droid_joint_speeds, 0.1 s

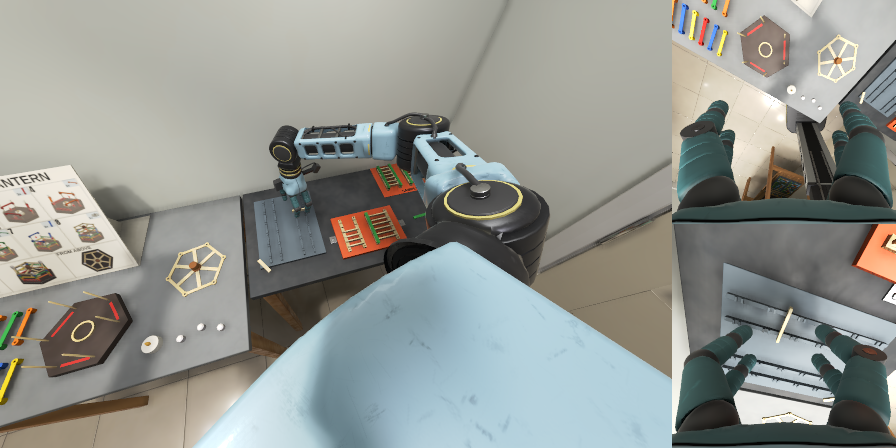R joints 61 54 -76 87 75 -77 -135, 507 -292 866, 2 4 -100, -98 22 -1, 65, tips 19 -40 131, 19 40 131, -19 40 131, -19 -41 131. L joints 97 40 -70 76 -90 115 -53, 533 249 1180, 0 0 -100, 0 -100 0, 112, tips 19 66 131, 19 -66 131, -19 -66 131, -19 66 131. Torso joints 745. Base. Head -47 57. Camera 103 -52 1432, 38 -40 -84, -73 -69 0

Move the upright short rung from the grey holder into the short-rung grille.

[-0.09, 0.23, -0.08, 0.13, 0.23, 0.63, 0.53, 0.42, 0.000, 0.000, 0.000, 0.000, 0.000, 0.000, 0.000, 0.000, 0.000, 0.000, 0.000, 0.000, 0.01, -0.01, 0.00, -0.02, 0.00, 0.01, -0.01, 0.00, 0.000, 0.000, 0.000, 0.000, 0.000, 0.000, 0.000, 0.000, 0.000, 0.000, 0.000, 0.000, -0.004, 0.000, 0.000, 0.00, 0.00, 0.00]
